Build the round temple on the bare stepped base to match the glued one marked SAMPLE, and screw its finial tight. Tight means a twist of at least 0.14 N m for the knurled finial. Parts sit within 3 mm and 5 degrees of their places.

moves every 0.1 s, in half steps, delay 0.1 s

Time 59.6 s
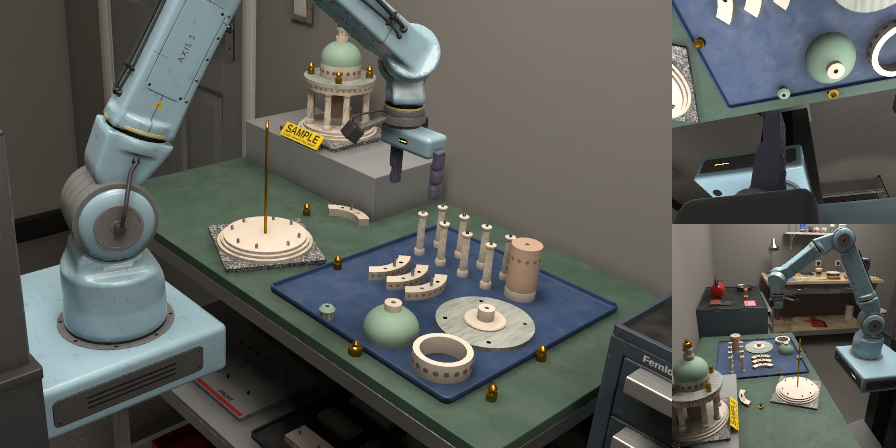C525 R531627565500600500565500424072e468532537

hold
R505504501498496501500
R515510503494488506500
R531516505490476511500
R548520507485464514500
R562526507477454516500
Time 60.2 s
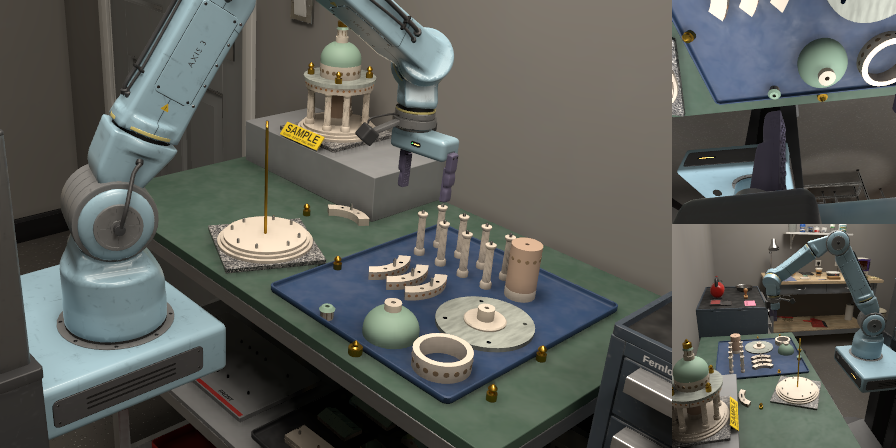C525 R537629566494600492577500436072e477537541

R574532512471446517500
R579534512468442517500
R581536508465440511500
R583534507465440507500
R586530508463438503500
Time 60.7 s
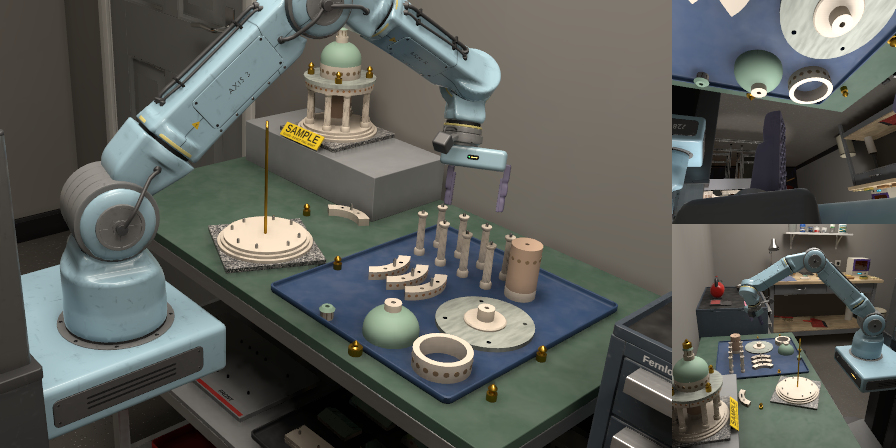C525 R559638568494591459599500485072e496558555

R589530510462438499500
R590530512464438494500
R581528511470446492500
R568528509473454490500
R548532507482468492500
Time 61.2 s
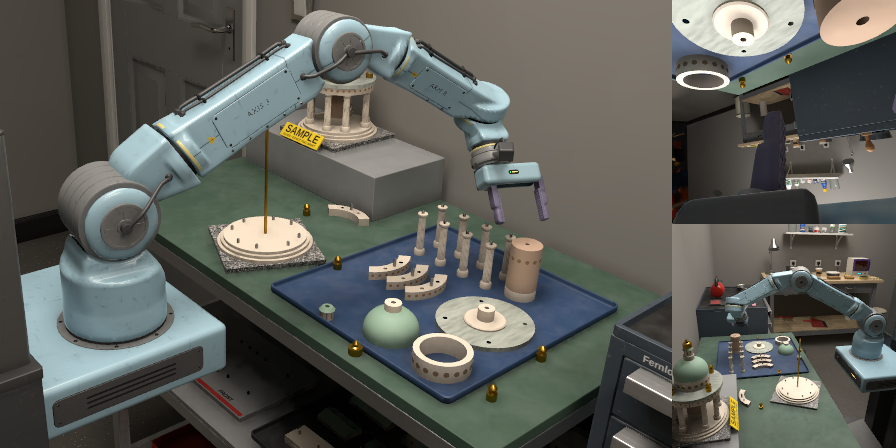C525 R581646570524574437593501536072e503576567

R523536507492484495500
R508528502498492497500
hold
R500502500
hold
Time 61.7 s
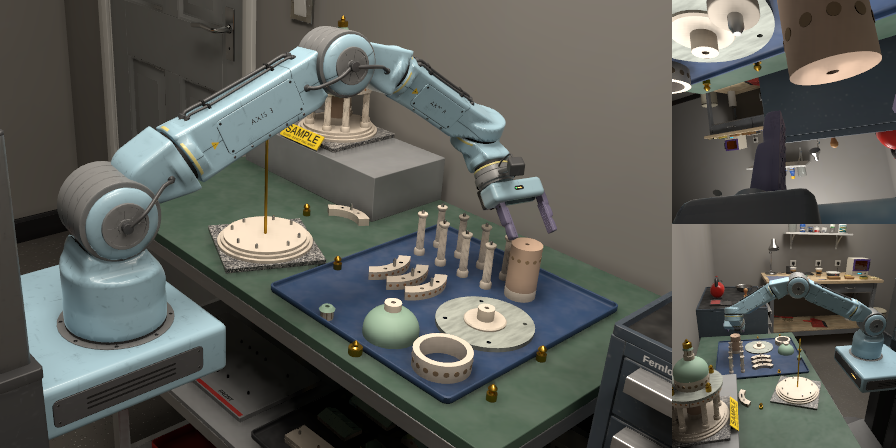C525 R584652571531571436590500543072e504580569

hold
R501508502
R506524506
R508536505
R504542502
R503540501
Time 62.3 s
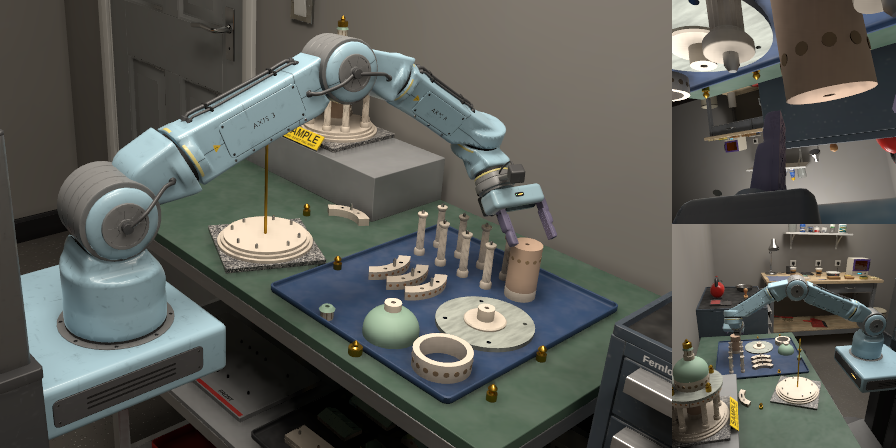C525 R585658572530571436590500543072e506585570

R501538502500500500488
R503524501
R504510502
hold
R503500501
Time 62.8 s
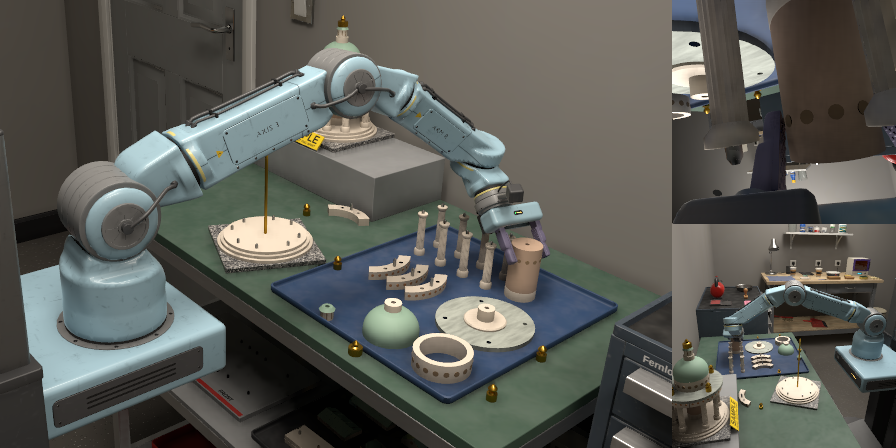C525 R586664572530571436590500543060e507589571

R502500499500500500460
R500500500500500500460
R500500500500500500460
R500500500500500500490
R500500500500500500490
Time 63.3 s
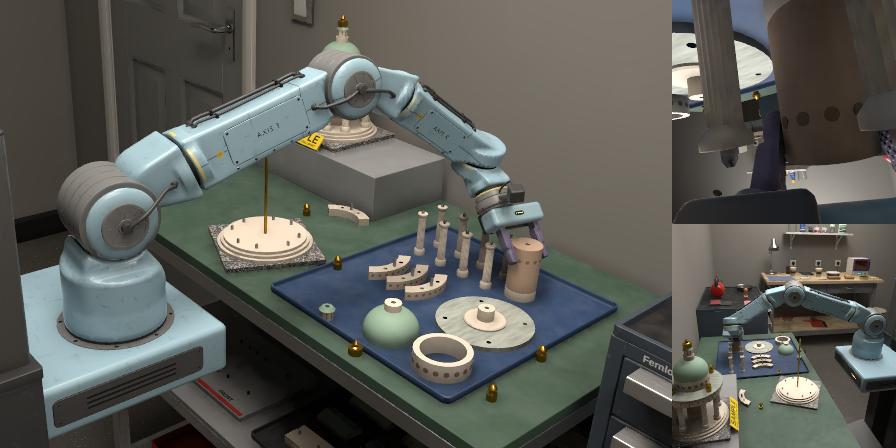C525 R586664572530571436590500543054e507589571

R500500500500500500490
hold
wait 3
R498480501
R499454503
R499416503
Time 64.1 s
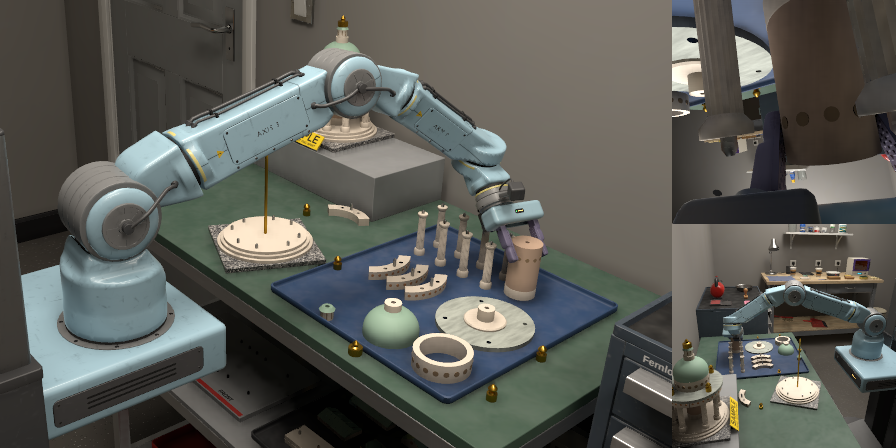C525 R586660572530571436590500543053e506587571

R496394505
R476384507
R450390513
R424412524
R405434535
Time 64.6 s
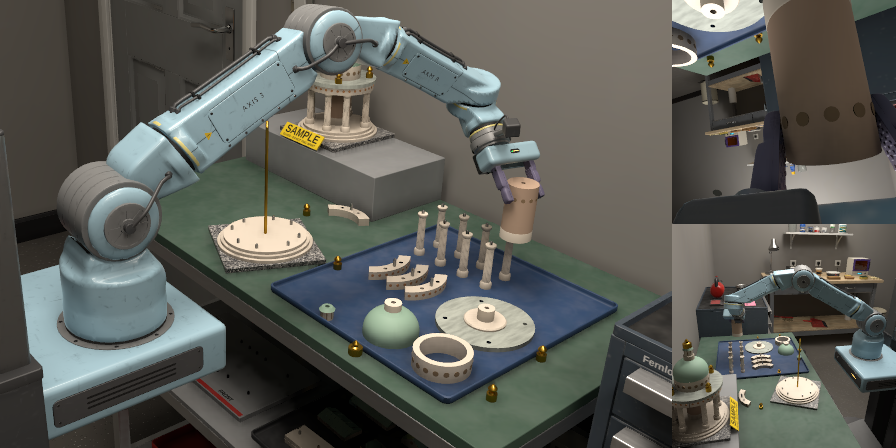C525 R576632575531571437590500543053e495567570

R393450540
R388456538e430436499
R387460536
R386460535
R382460537
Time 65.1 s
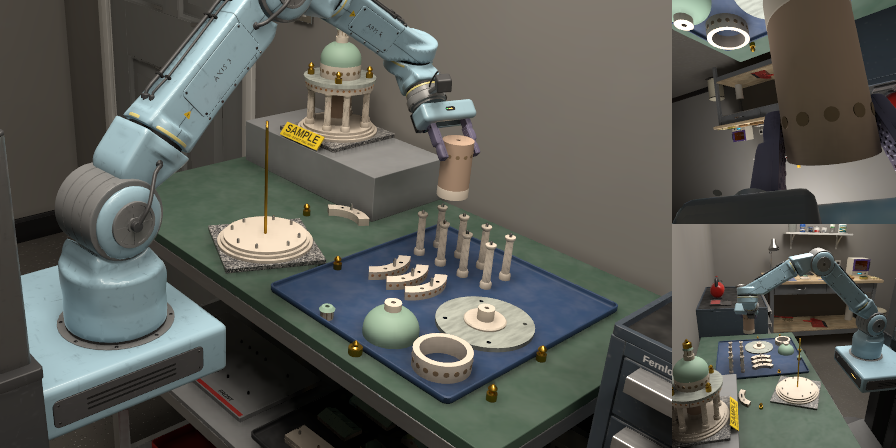C525 R547620586531571436590500543053e475550570

R382462537
R384464536
R384464536
R382464537
R383464539
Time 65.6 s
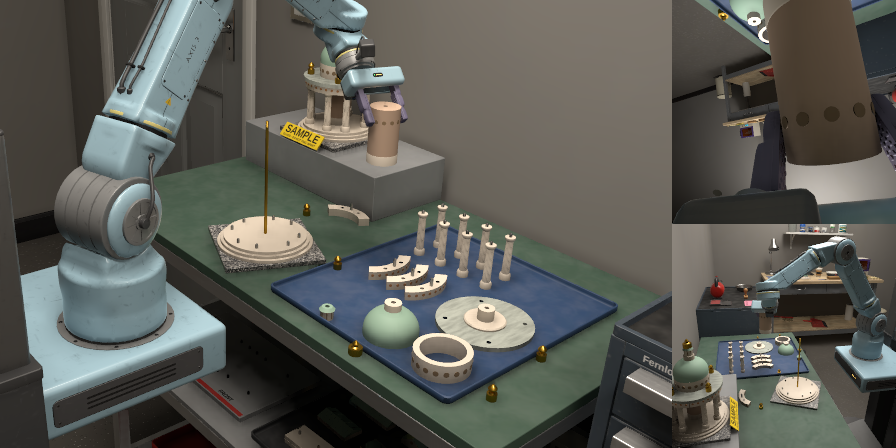C525 R516610596531571436590500543053e457540568

R381462538
R385462533
R387460532
R388458534
R393460535
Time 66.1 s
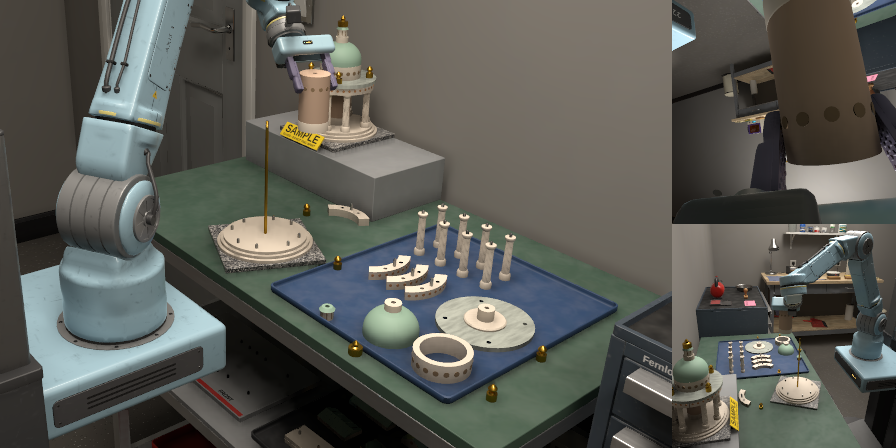C525 R485599606531571436590500543053e443535567

R404468534
R434494525
R467520515
R490522506
hold
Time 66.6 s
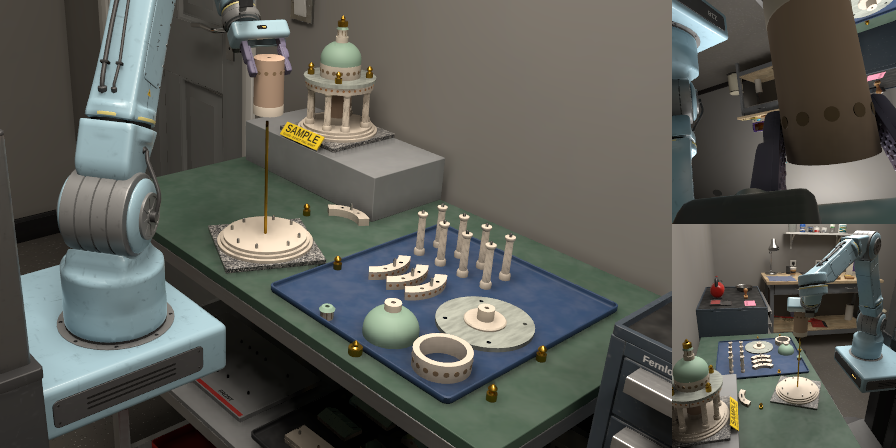C525 R471599612530571436590500543053e438536569

hold
hold
R500500500
R499504498
R500510500
R501512502
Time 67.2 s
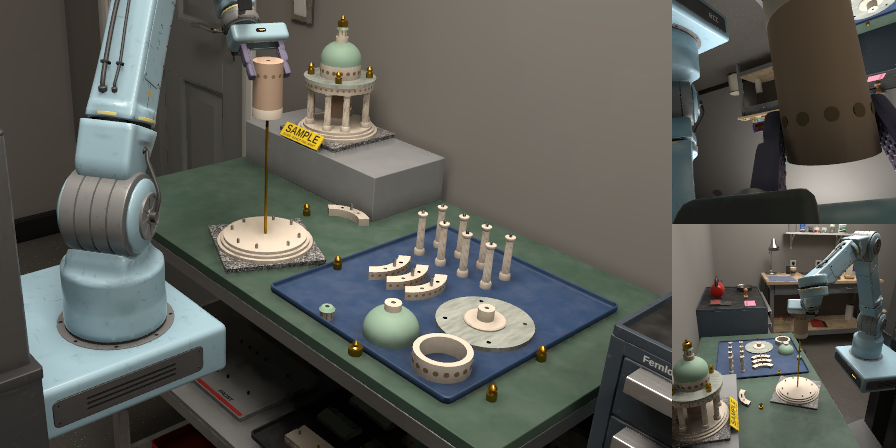C525 R470599611530571436590500543053e438536569

R501510502
R498508501
R498510501
R498510501
R500510500
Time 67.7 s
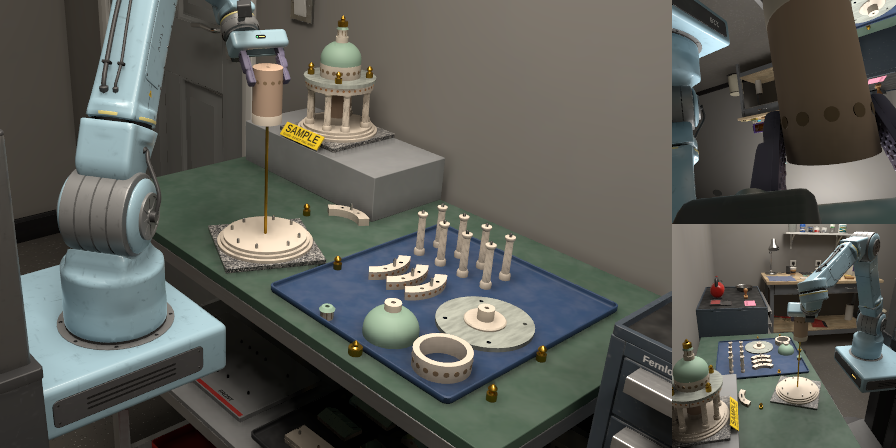C525 R470602612530571436590500543053e438536570

R500510500
R501510502
R501510502
R500508500
hold
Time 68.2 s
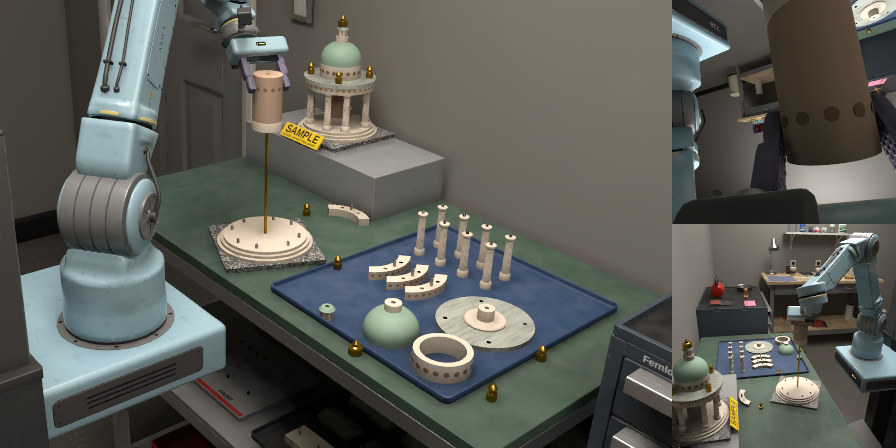C525 R470606612530571436590500543053e439537571

hold
hold
R500518500
R499540498
R498554501
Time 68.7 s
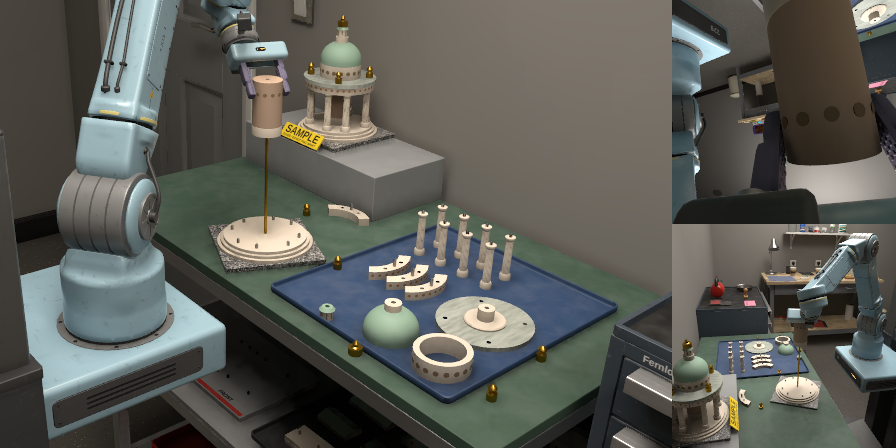C525 R470610612530571436590500543053e439538573

R498558504
R498554504
R498544504
R499526503
hold
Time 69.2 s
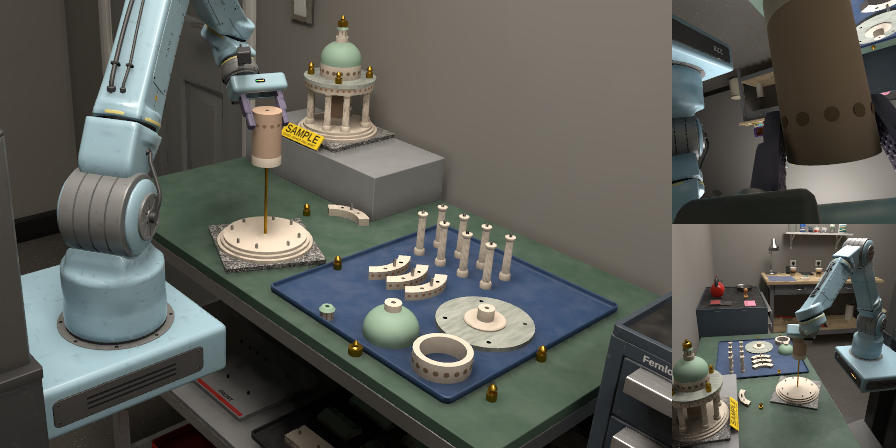C525 R470623612530570436590500543053e441542578

hold
hold
R498516501
R498536501
R500554500
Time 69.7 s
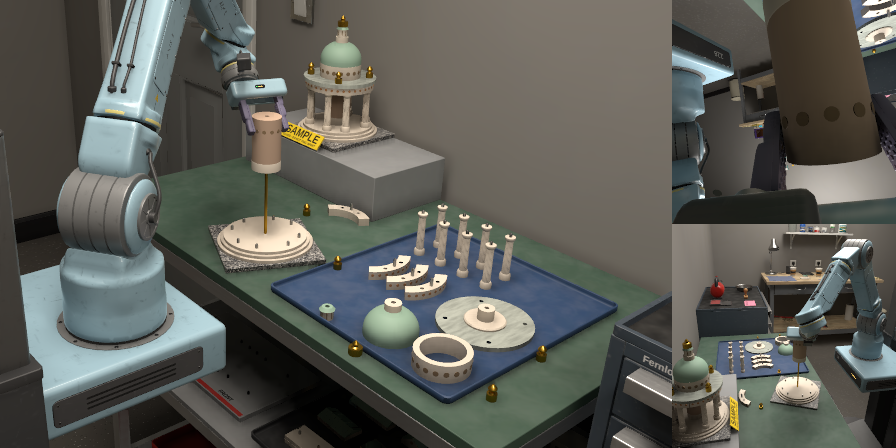C525 R470627612530571436590500543053e442543580

R501558497
R501556497
R500542500
R500524500
hold
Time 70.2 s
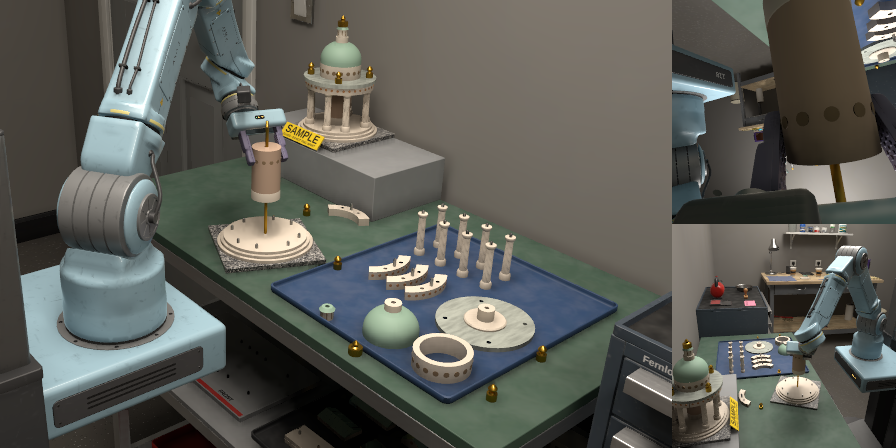C525 R470640612530571436590500543053e444548585

hold
hold
R498520501
R498542501
R500554500
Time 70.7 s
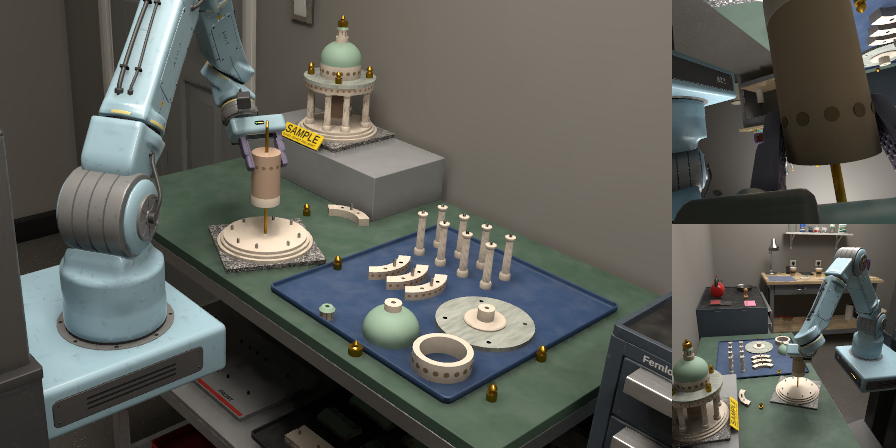C525 R470646612530571436590500543053e445551587

R502558499
R502554499
R500542500
R499520498
hold
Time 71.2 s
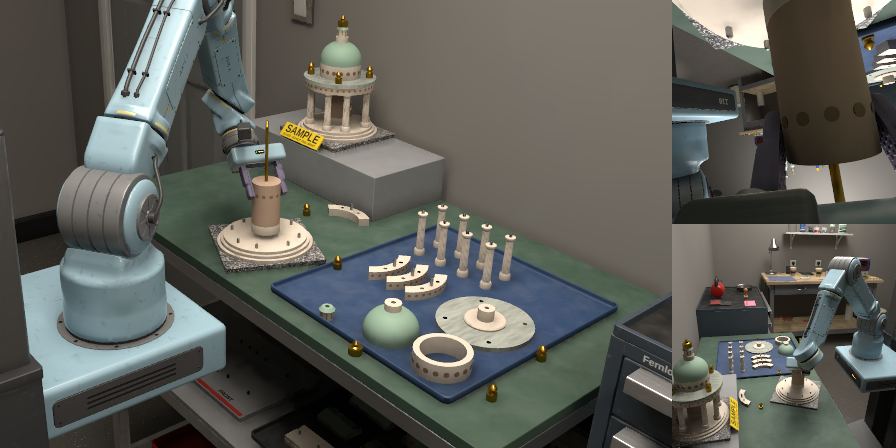C525 R470656611530571436590500543053e447557593

hold
R500500500
R500502500
R499506503
R499506503
R502506503
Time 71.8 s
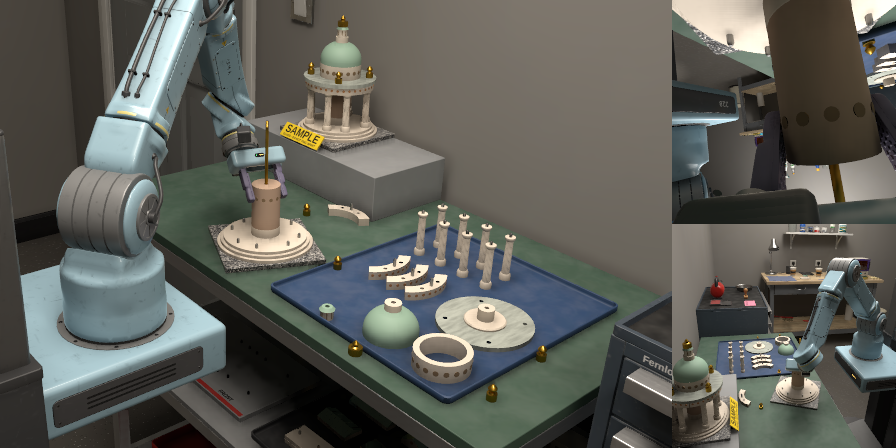C525 R470658612530571436590500543053e447558594

R501502502
R500498500
hold
hold
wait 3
R500500500500500500514
